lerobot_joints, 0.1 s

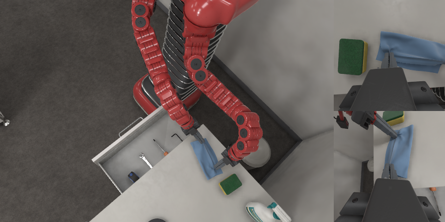R joints -35 25 -17 5 22 -20 -10, 337 533 219, -19 70 -69, 90 -16 -41, 2. L joints 50 17 24 16 59 -38 -61, 360 678 189, 42 -1 -91, -1 -100 0, 2. Torso joints 637. Camera 739 561 1395, -29 -21 -93, -75 66 9
{"right_j1.pos": -34.7, "right_j2.pos": 24.6, "right_j3.pos": -17.5, "right_j4.pos": 4.8, "right_j5.pos": 21.5, "right_j6.pos": -19.7, "right_j7.pos": -10.4, "right_grip.pos": 2, "left_j1.pos": 50.3, "left_j2.pos": 17.5, "left_j3.pos": 24.3, "left_j4.pos": 16.2, "left_j5.pos": 59.4, "left_j6.pos": -37.7, "left_j7.pos": -60.9, "left_grip.pos": 2, "t1.pos": 636.7}

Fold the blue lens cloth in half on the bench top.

{"right_j1.pos": -37.2, "right_j2.pos": 25.1, "right_j3.pos": -14.3, "right_j4.pos": 4.2, "right_j5.pos": 31.1, "right_j6.pos": -20.3, "right_j7.pos": -13.0, "right_grip.pos": 0, "left_j1.pos": 50.3, "left_j2.pos": 17.4, "left_j3.pos": 24.3, "left_j4.pos": 16.1, "left_j5.pos": 59.1, "left_j6.pos": -37.6, "left_j7.pos": -61.1, "left_grip.pos": 0, "t1.pos": 636.5}
